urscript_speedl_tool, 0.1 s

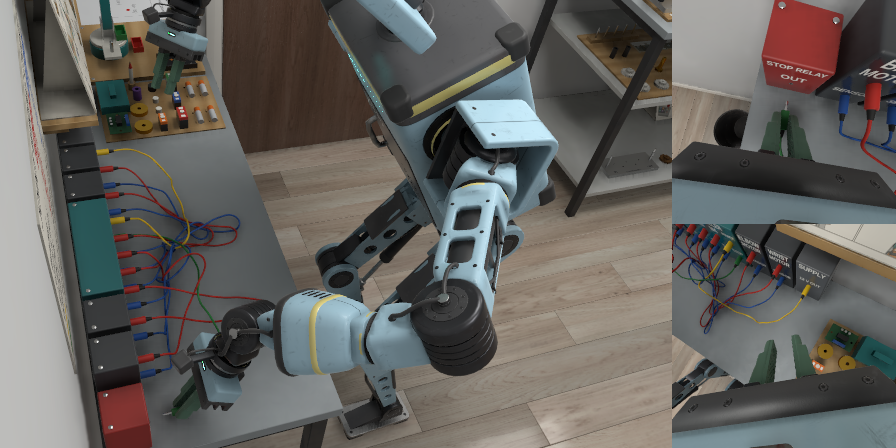R -238 928 1228, -24 86 -45, -88 0 48, 23. L -110 1073 587, -48 85 -19, -34 2 94, 11. Base. Camera 1110, 9 72 69, 99 -13 0

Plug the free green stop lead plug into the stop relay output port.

speedl(in_tool([0.000, 0.000, 0.000, 0.00, 0.00, 0.00]), a=5) # right
rq_move(202) # right
speedl(in_tool([0.028, -0.005, 0.005, 0.01, -0.09, 0.06]), a=5) # left
rq_move(255) # left
set_base([0.000, 0.000, 0.00])
